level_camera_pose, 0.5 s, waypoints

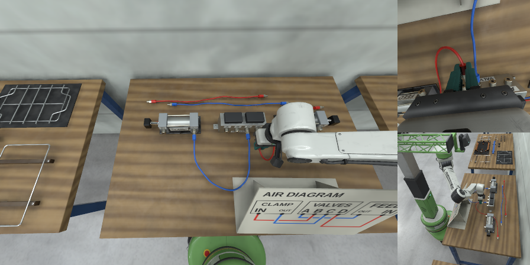R 237 542 154, 0 100 0, -100 0 -1, 14. Base. Head 0 69. Camera 1476, 0 93 36, 100 0 0
R559635288500600500400500499014 B500500500 E500500

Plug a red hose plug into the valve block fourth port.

R561637289500600500400500499000
